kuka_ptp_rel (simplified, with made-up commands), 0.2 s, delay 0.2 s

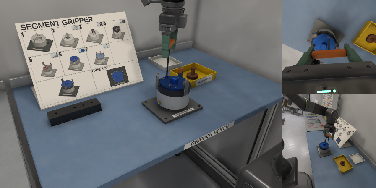R joints -21 24 83 0 72 -14, 513 105 201, 0 0 -100, 58 -82 0, 79. Torso joints 438. Base. Camera -38 579 459, 72 -48 -51, -55 -84 1

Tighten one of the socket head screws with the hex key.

PTP_REL {A1 0.00, A2 0.09, A3 -0.01, A4 0.07, A5 0.01, A6 -22.24}
GRIP(69.5)
